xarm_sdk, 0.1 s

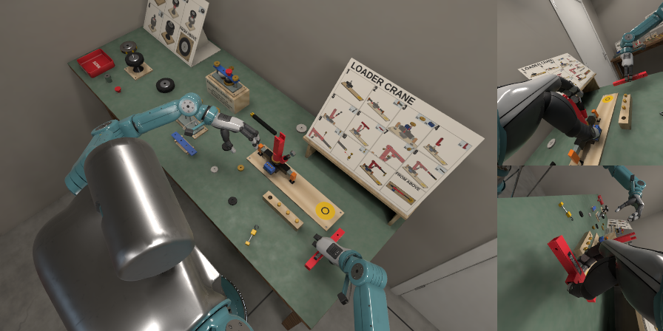R 453 -233 66, 32 6 -95, -2 100 5, 33, tips 15 24 124, 24 71 125, 7 71 125. L 470 172 193, 9 -53 -84, -58 66 -48, 70, tips 15 -3 125, 24 -91 126, 6 -87 125. Base. Camera 78 -275 1043, 35 39 -85, 74 -68 0
right.set_servo_cartesian([452.5, -232.9, 65.9, 176.9, 18.5, -179.7])
right.set_gripper_position(288)
right.move_thumb(14.8, 23.6, 123.8)
right.move_index(23.6, 71.1, 125.0)
right.move_middle(6.6, 71.3, 125.1)
left.set_servo_cartesian([470.0, 172.0, 193.3, -150.5, -14.7, -146.6])
left.set_gripper_position(624)
left.move_thumb(15.3, -3.5, 124.8)
left.move_index(23.5, -91.0, 125.6)
left.move_middle(6.5, -86.9, 125.3)
base.move(0.0, 0.0, 0.0)

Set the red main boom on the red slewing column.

right.set_servo_cartesian([455.5, -207.1, 79.9, 169.5, 15.5, -177.3])
right.set_gripper_position(155)
right.move_thumb(15.8, 42.6, 118.8)
right.move_index(22.6, 61.1, 123.0)
right.move_middle(5.6, 60.3, 121.1)
left.set_servo_cartesian([474.6, 119.9, 185.2, -145.0, -16.8, -151.1])
left.set_gripper_position(474)
left.move_thumb(15.3, -12.5, 124.8)
left.move_index(23.5, -80.0, 125.6)
left.move_middle(6.5, -74.9, 125.3)
base.move(0.0, 0.2, 0.0)
